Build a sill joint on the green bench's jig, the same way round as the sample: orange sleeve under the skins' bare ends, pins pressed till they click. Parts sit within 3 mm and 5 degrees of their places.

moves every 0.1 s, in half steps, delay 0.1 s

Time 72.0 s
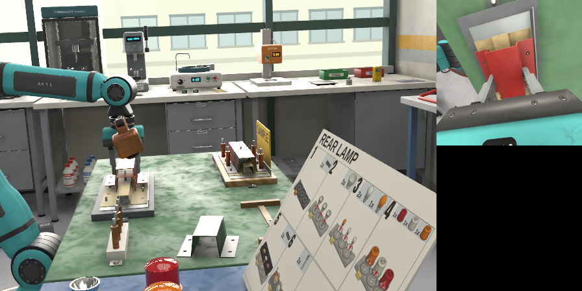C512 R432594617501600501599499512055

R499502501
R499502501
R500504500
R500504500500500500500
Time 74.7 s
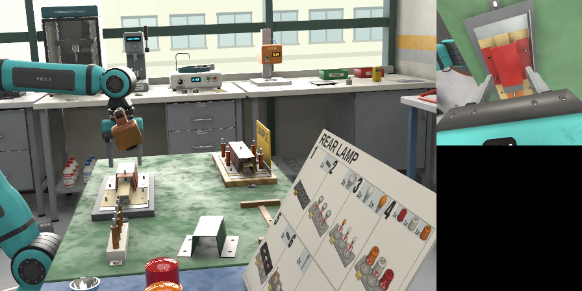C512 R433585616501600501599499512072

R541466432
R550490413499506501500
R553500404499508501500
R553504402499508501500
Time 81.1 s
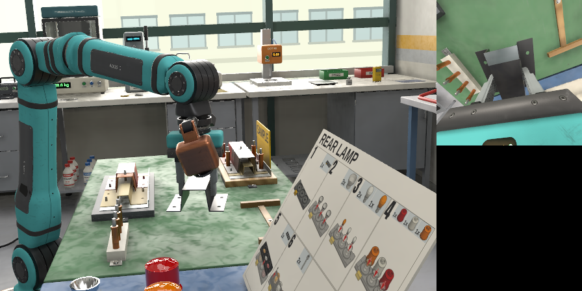C512 R485580520500600500600500492055

R456496565500494500500
R455496566500492500500
R454496565500492500500
R452496563500492500500
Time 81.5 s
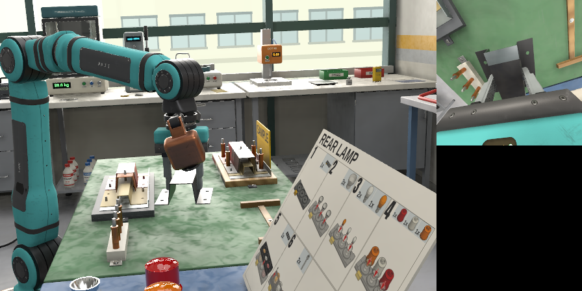C512 R477580532500600500600500496055

R451496562500494500500
R451494562500494500500
R452494563500494500500
R454492562500492500500
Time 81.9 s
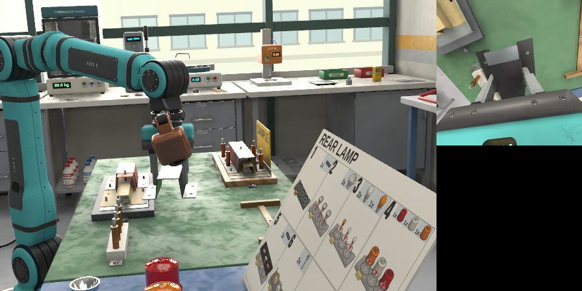C512 R469580542500600500600500500055

R455492561500492500500
R457494559500492500500
R455494561500492500500
R455494561500494500500
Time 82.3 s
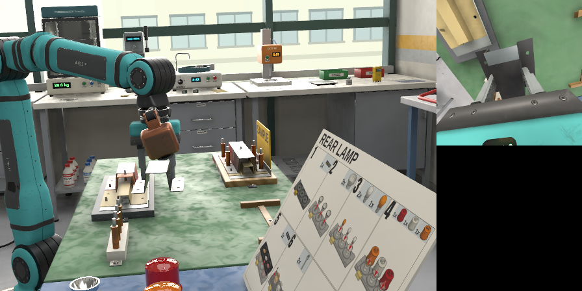C512 R461580553500600499600500505055

R455494561500494500500
R455494561501494499500
R457496562501494499500
R455498561501494501500
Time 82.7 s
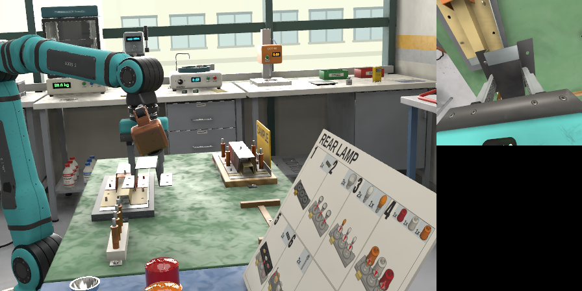C512 R453580563501600500600499509055

R455498561
R454498562
R454498562
R452500560
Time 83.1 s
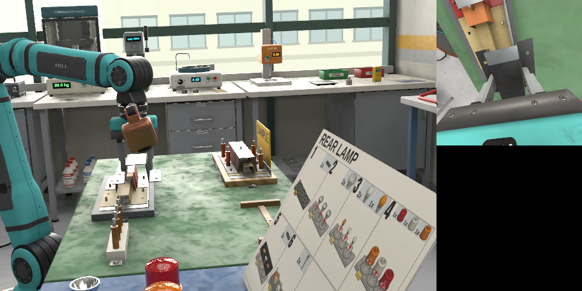C512 R445580574500600500599500511055

R454500559
R457502556
R466516545
R473534530501500499500
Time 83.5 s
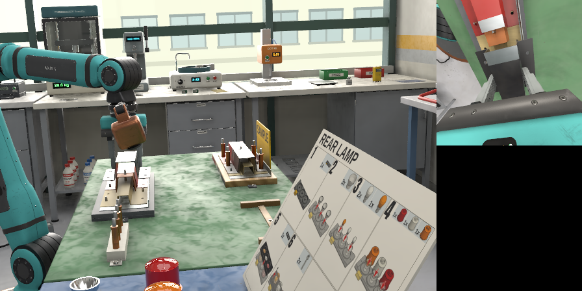C512 R438581585500600500599500511055

R485544514
R493542504
R499530501
R499520501
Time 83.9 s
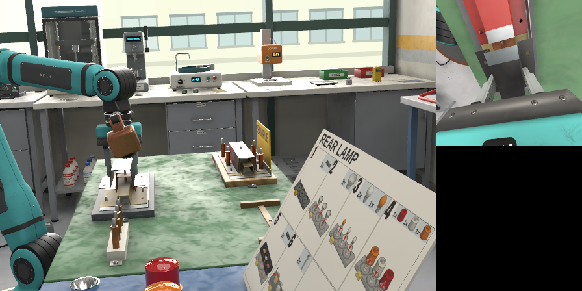C512 R435589587500600500599500511055

hold
hold
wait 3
R499498499
hold
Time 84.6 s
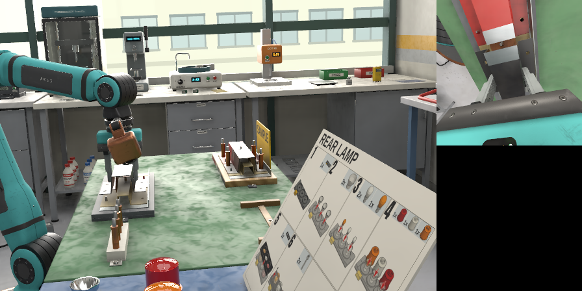C512 R435591587500600500599500511055

hold
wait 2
R500500500
R501502501
R501502501
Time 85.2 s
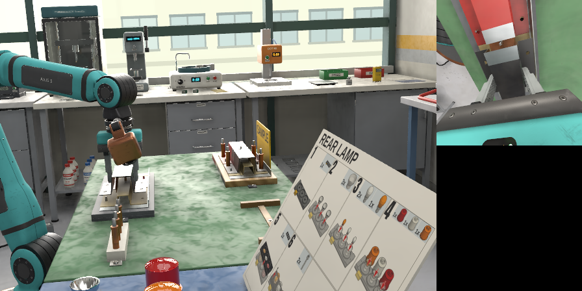C512 R436592587500600500599500511055

R501502501
R500504500
R500504500
R500504500
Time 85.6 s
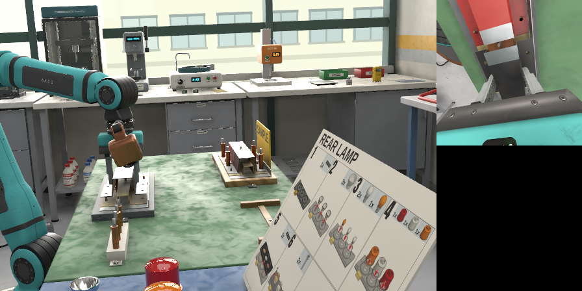C512 R436593587500600500599500511055

R500504500
R500506500
R499504501
R499502501
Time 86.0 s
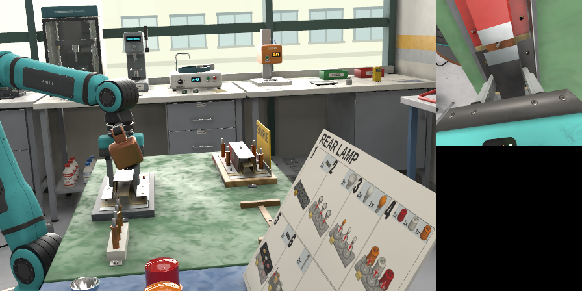C512 R436594587500600500599500511055

R499500501
R499502501
R500502500
R500504500
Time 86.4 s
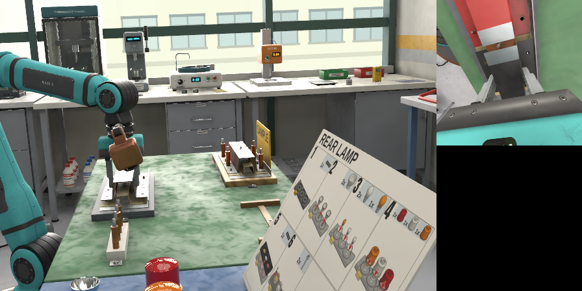C512 R436595587500600500599500511055

R500502500
R500502500
R500502500
R500504500
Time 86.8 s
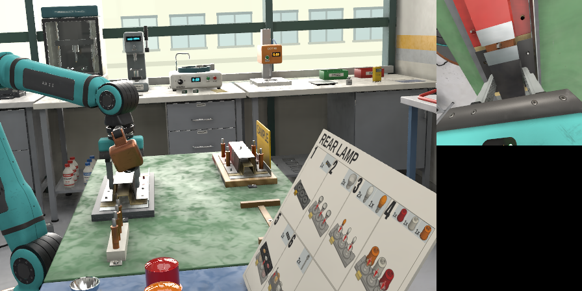C512 R436596587500600500599500512055

R501504501
R501502501
R500496500500500500500
hold
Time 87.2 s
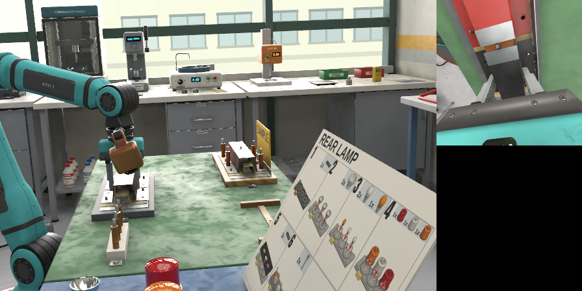C512 R436597587500600500599500512055

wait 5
R500498500
hold
R500500500
hold
hold
hold
hold
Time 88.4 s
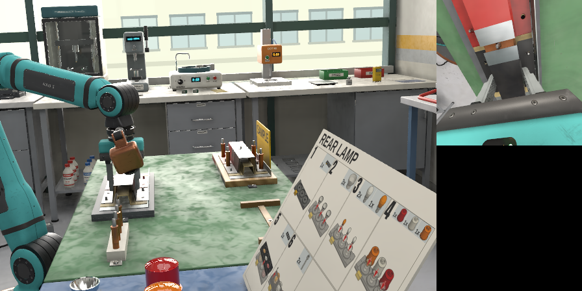C512 R436597587500600500599500512055

hold
R500500500499500499514
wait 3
R499498501
hold
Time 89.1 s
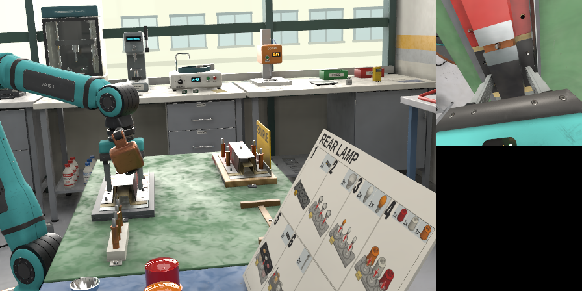C512 R436597587500600500599500512069

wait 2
R499492501
R499484501
R499468501
R499454499
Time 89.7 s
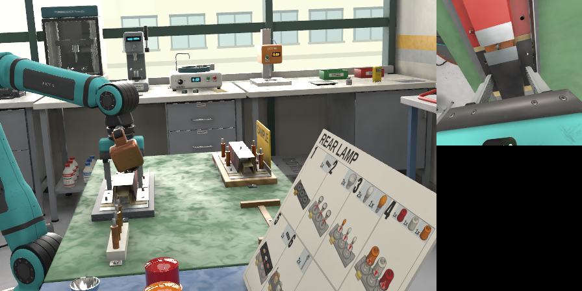C512 R436595587501600500599500512069

R497436494
R498426486
R499430466
R501446445501500501492
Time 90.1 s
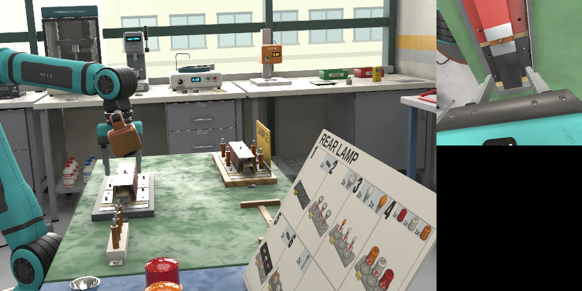C512 R436583585501600500599499512069

R503466427
R505484417500500500491
R506494410
R509498407500500500492
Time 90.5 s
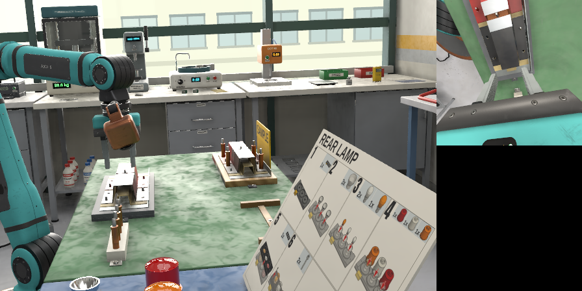C512 R437579571501600500599499512052

R511500408
R511502408499500501492
R509500410
R509496410497500500492
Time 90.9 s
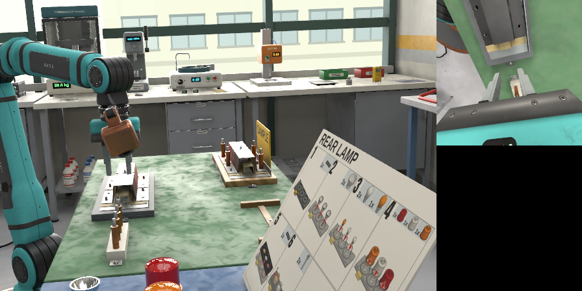C512 R439579555500600501599500512036

R509496410
R508500411
R506514415500500500500
R506528427
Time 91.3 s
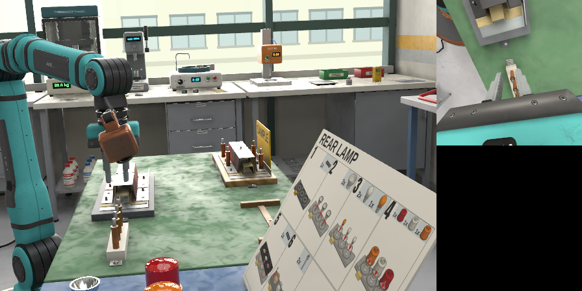C512 R441579539501600501599499512028

R502542449
R498548474
R496540493
R497526500
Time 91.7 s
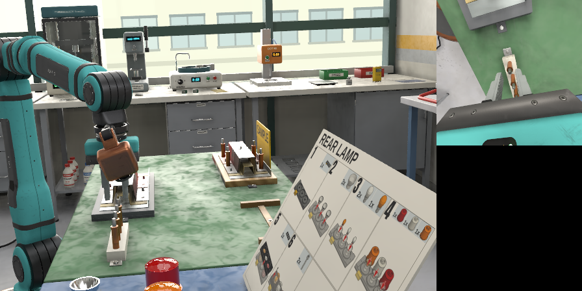C512 R442587532500600501599499512028

R500512500
hold
R499500501
hold
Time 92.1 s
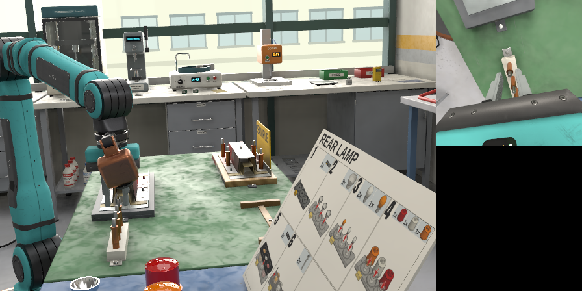C512 R442589532500600500599499512028

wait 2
R500498503
R500498506500500500494
R501500507
R501500507
R501500504500500500504
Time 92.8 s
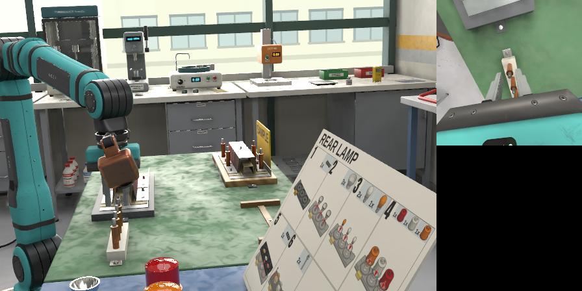C512 R442590532500600500599500512028

hold
hold
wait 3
R499498501500500500478
hold
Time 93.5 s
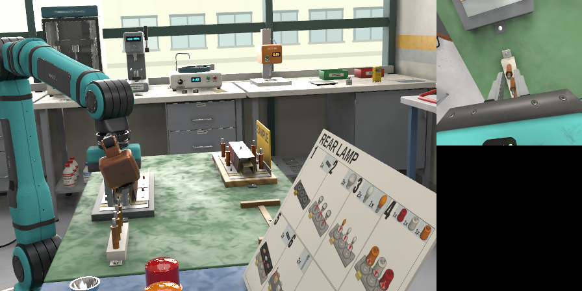C512 R442590533500600501599500512020

hold
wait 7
R497496503
R498494504
R499490501
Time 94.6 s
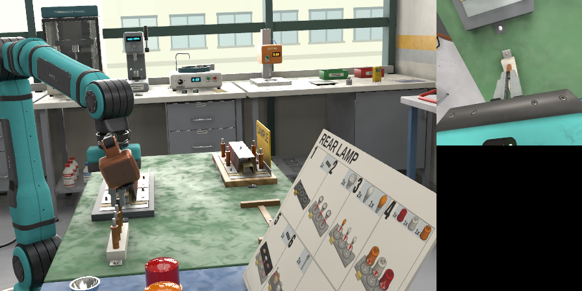C512 R442589533500600501599500512006

R499488501
R499486501
R497484503
R497480503
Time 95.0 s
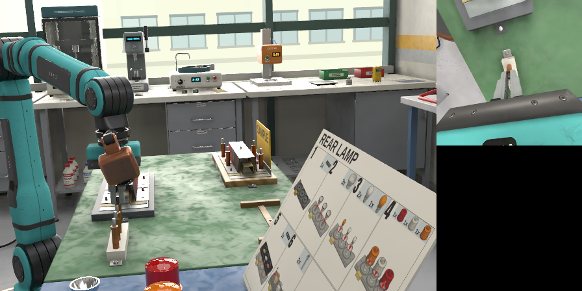C512 R442588533500600501599500512006

R497476503
R498472504
R500470503
R500468503
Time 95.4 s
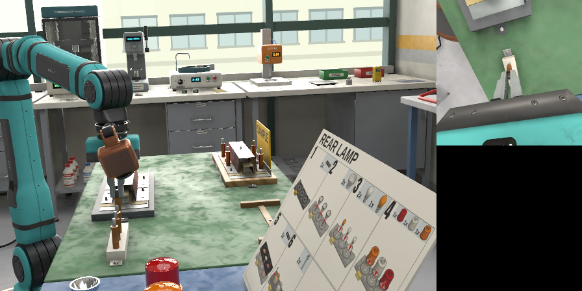C512 R442583533500600501599500512006

R498466504
R497466503
R499470501
R497476500
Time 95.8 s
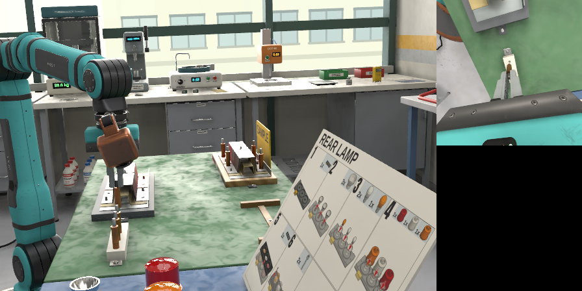C512 R442578533500600501599500512006

R499480501
R499486501
R499492501
hold
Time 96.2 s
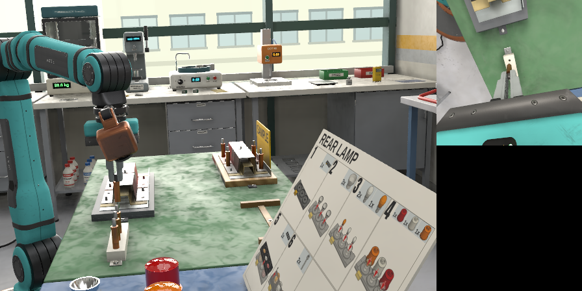C512 R442575533500600501599500512006

hold
R495494507
R494490514
R490484528
R487476542
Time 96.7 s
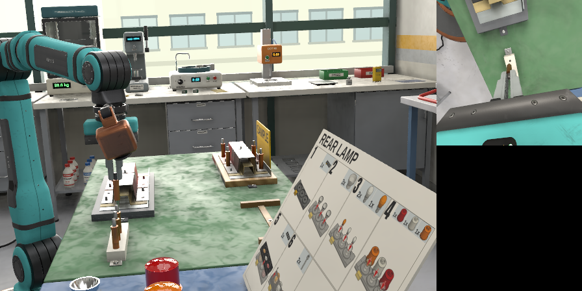C512 R441574535500600501599500512006

R484468559
R480464573
R478472585
R477482592
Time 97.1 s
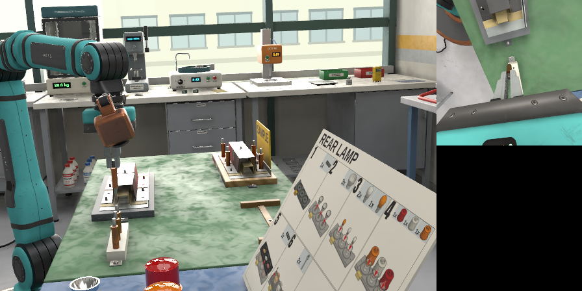C512 R438569547500600500599500512006

R479492595
R481496594
R479496595
R478496594
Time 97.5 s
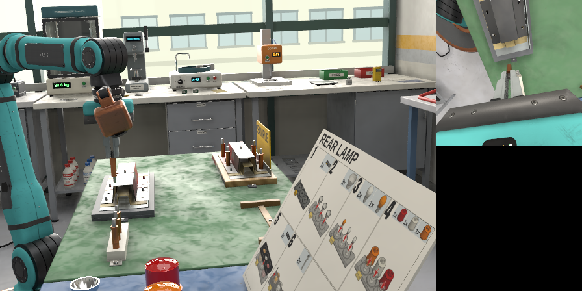C512 R435568563500600500599500512006

R475496594
R474498592
R475498594
R475500594
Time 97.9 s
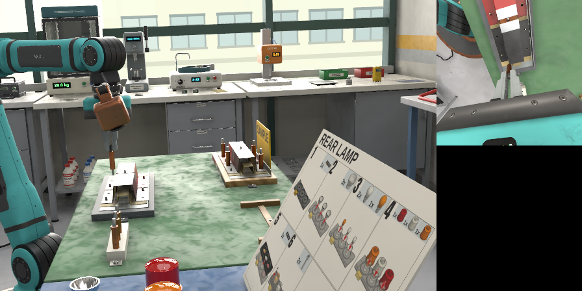C512 R430568580500600500599500512006

R475500594
R474502595
R474500598501500499500
R475498600
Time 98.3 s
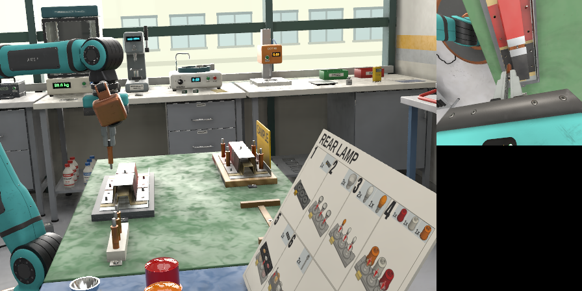C512 R426568597500600500599500512006

R478496597
R481496594
R482500593
R482508587
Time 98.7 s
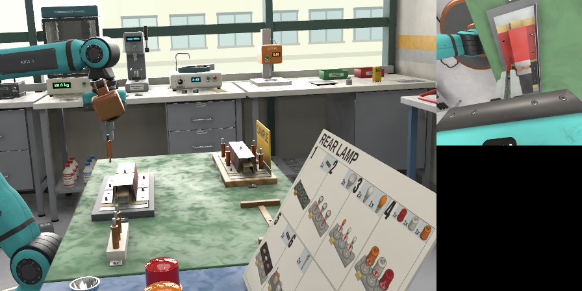C512 R422568614501600499599499512006

R488532566
R494556541
R499566520
R500562508
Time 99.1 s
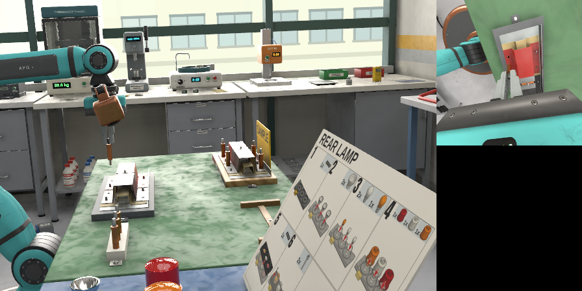C512 R420576623501600500599499512006

R501546504
R500530503
R500514503
hold
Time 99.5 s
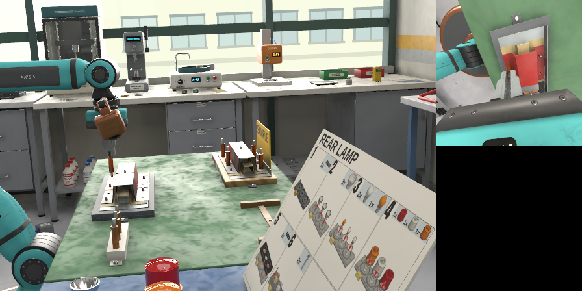C512 R420583623501600500599499512006

hold
R500500500
hold
hold
hold
R501500501
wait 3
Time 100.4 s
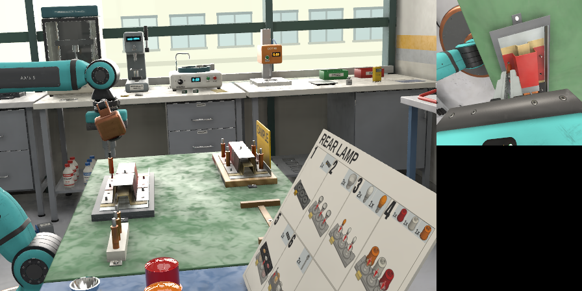C512 R420583624501600500599499512006

hold
R500500500
R500504500
R499504501
R497504503
R496504501
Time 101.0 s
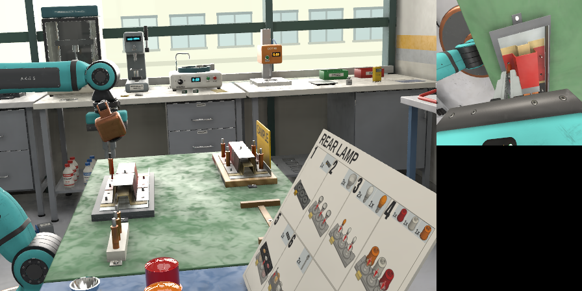C512 R420584624501600500599499512006

R497504500
R500504500
R500504500
R500504500
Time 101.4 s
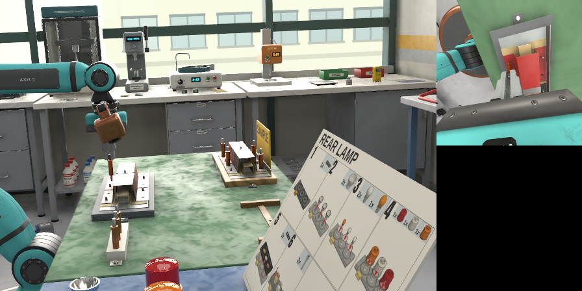C512 R420585624501600500599499512006

hold
R500502500
R500502500
R500504500
